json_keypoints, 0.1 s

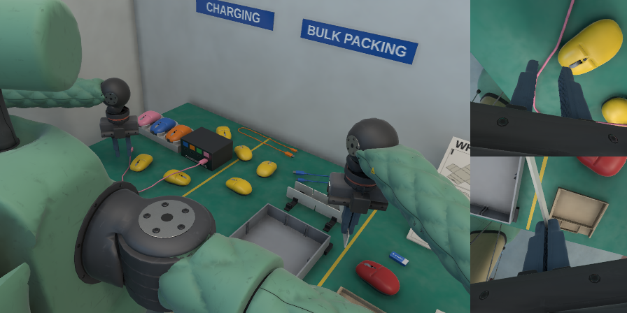R 381 -488 200, 0 0 -100, 21 -98 0, 1. L 591 225 71, 0 0 -100, 55 -83 0, 25. Base. Camera -251 -452 750, 79 27 -55, 35 -93 4
{"right": {"points": [380.9, -488.8, 319.6, 378.8, -477.9, 199.7, 383.3, -498.9, 199.6]}, "left": {"points": [591.3, 225.1, 191.2, 603.4, 206.5, 71.2, 578.7, 244.0, 71.3]}, "base": [0.0, 0.0, 0.000]}

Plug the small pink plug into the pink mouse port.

{"right": {"points": [381.0, -488.7, 319.8, 379.1, -478.5, 199.8, 383.3, -498.0, 199.8]}, "left": {"points": [629.4, 245.4, 190.1, 641.7, 224.9, 70.1, 616.9, 265.8, 70.1]}, "base": [0.0, -0.1, 0.000]}
